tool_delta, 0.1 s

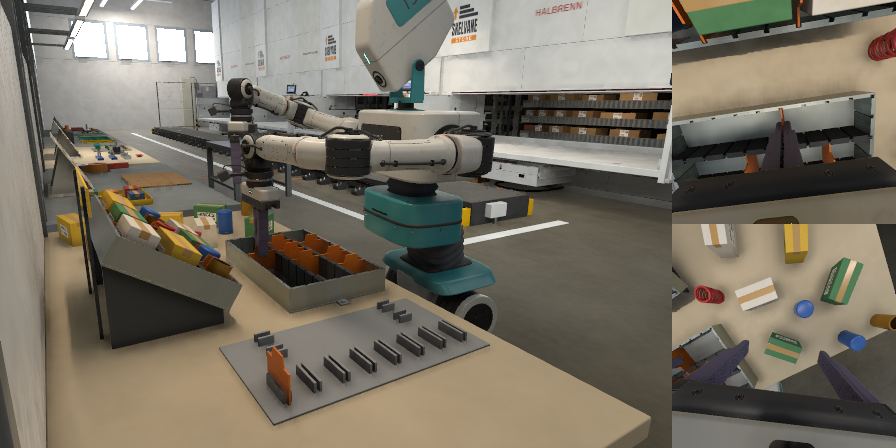R -283 222 1436, 0 100 0, 9 0 100, 128. L -181 359 1107, 0 100 0, -52 0 85, 2. Base. Camera 1259, 0 25 97, 100 -1 0

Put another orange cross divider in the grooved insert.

R500500500 L500500505500500500498 B500500500
